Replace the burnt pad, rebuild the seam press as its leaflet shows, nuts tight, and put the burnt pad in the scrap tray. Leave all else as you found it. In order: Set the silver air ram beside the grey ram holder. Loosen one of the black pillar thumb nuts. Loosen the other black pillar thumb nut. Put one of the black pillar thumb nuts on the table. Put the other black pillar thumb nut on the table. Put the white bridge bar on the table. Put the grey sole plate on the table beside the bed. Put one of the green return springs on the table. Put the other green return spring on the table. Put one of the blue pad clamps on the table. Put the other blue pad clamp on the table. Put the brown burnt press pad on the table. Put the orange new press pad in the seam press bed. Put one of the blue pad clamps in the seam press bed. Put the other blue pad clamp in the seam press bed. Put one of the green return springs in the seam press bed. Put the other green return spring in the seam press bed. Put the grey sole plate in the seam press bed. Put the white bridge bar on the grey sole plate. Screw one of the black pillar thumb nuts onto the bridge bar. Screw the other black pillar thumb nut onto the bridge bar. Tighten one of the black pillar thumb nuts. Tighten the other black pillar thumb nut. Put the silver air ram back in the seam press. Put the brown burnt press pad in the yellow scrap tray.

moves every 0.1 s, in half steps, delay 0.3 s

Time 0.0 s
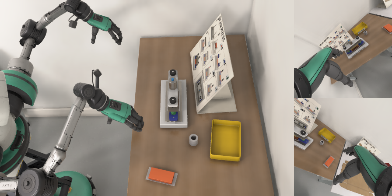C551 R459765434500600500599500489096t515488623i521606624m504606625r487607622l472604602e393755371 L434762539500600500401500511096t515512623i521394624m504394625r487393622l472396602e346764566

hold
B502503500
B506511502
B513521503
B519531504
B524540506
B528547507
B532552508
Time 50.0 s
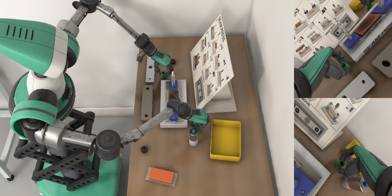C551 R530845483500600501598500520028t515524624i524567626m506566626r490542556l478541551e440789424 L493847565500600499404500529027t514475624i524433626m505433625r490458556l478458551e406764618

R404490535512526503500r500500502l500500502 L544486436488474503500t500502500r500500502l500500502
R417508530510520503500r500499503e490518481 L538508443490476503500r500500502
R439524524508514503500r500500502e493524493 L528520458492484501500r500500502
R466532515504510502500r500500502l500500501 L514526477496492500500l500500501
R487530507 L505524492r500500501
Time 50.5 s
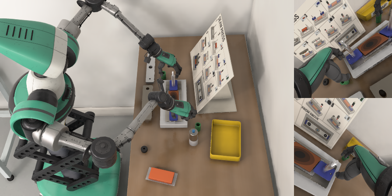C551 R511837490501600509600499503061t515508625i524585626m506584626r490541563l478540557e437786415 L501838553499600491401500513060t515491624i524416625m506416625r490460564l479460557e416758610

R498518502 L498514500
Rl501499501 Ll501501501
R498500500
hold
L500500500
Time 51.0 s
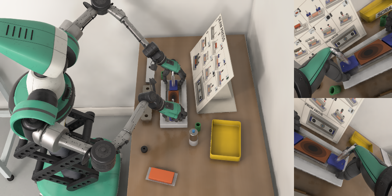C551 R503844494501599512600500495061t515508625i524585626m506584626r490540566l478540559e436791414 L505844547499599488400499505061t515491624i524415625m506416625r490460566l478460559e423758605

hold
R500500500t500505500i500495500m500494500 Lt500494500i500506500m500506500
R500502502t500510500i500490500m500489500 L502500500t500488500i500512500m500511500
Rt500511500i500489500m500488500 Lt500488500i500512500m500512500
Rt500511500i500488500m500487500 Lt500489500i500512500m500512500
Rt500510500i500494500m500494500 Lt500490500i500505500m500505500
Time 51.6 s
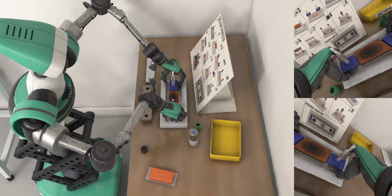C551 R503844494501599512600500495056t515511625i524582626m506581626r490540566l479539560e436791414 L505844547499599488400499505054t515488624i524419625m506419625r490460566l479461560e423759605

Rt500503499i500498499m500498499 Lt500498499i500501499m500501499
Rt500507498i499495498m500495497r500500499l500500499 Lt501490498i499504499m500504498r500500498l500499498
Rt501514496i499491497m500491496r500500497l500500497 Lt502482495i499509498m499509497r500500497l500500497
Rt502520495i499488497m500488496l501500497 Lt502480495i499510498m499510497
Ri499489498r500500497 Lt502479495i499512498m499511497r500500497l501500497
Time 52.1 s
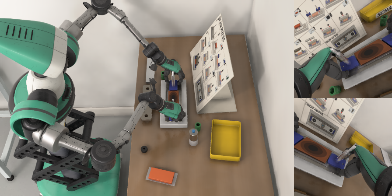C551 R503844494501599512600500495037t515520625i524573626m506573626r490540566l479539560e436791414 L505844547499599488400499505037t515480625i524428625m506428625r490460566l479461559e423759605

R498494500t502520495i498488498m499488497r500500497l501501497 L500494500m500511497r500500497
R498488500 L500488500l501499498e495504506
R498472500r500500497l500500498 L500474500t501479495r500500497l500500498e491498507
R498452500i499488497r500500497l500500498 L500454500
R498430500 L500434500r500499497l500500498
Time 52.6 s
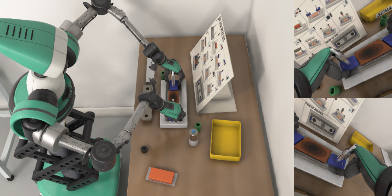C551 R503844494501599512600500495035t515522624i524571625m506571625r490540561l479539555e436791414 L505843547499599488400499505035t515479624i524429626m506429625r490460561l479461555e423759605

R498416500 L498422500
R500410500r500501498l500501499 L498414500
R502410502 L498412502r499499498l500499499
R496420500 L498420504
R488436495t500521495r499501499l500501499 L501432506
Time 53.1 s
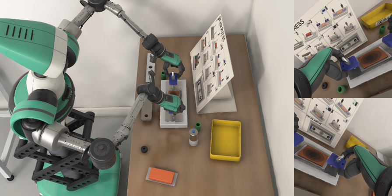C551 R503828494501599512600500495035t516521624i524571625m506571625r490540558l479540553e436785414 L505828547499599488400500505035t515479624i524430626m506429625r490459558l479460552e420755606

R473458483 L504452522500500500500t502478495r500498499l500499499
R450484471 L506476547
R439514466r500502499 L504502561
R443542468 L503524558
R448566471 L503550551
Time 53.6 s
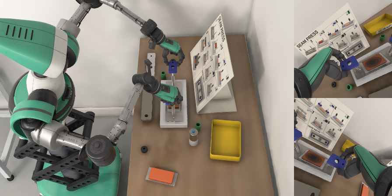C551 R499812492501599512600500495035t515521624i524571625m506570625r490541556l478541551e436777412 L506811550499599488400500505035t515479624i524430626m506429625r490457556l478459551e415750608

R448580471 L504574545e497538516
R445586469 L502590540e501538512
R443586468 L502594538
R443584468 L504592539
R443582466 L504590541
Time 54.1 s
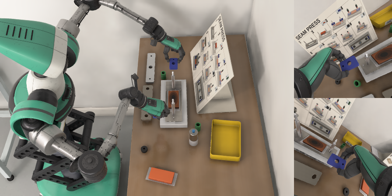C551 R484826484501599512600499495035t515521624i524571625m506570625r490543556l478541551e429783400 L507823564499599488400499505035t515479624i524430626m506429625r490457556l478459551e411757613

R452574471 L503582532e519514492
R466560479 L502566524e519506490
R481544488 L501544512e515504491
R492528497 L499528506e511500493
R498514502 L498514502e507496495
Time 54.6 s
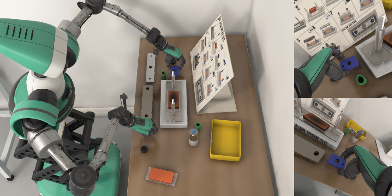C551 R470848476501599512600500495035t515521624i524571625m506570625r490543556l478541551e419791390 L508847574499599488400499505035t515479624i524430626m506429625r490457556l478459551e414763613

Lt503478494i498511497
hold
hold
hold
Rt500511498i500495499m500495498 Lt501489498i500506499m500505499
